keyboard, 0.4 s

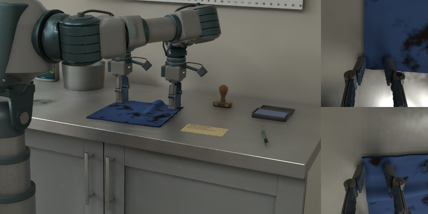R 58 462 1731, 0 100 0, -35 0 -94, 35. L -123 462 1801, 1 100 0, -34 1 -94, 34. Camera 479, 1 26 96, 100 -2 0

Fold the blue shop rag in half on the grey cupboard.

R> a2 r1 s6 x19 L> a3 r1 s5 x19
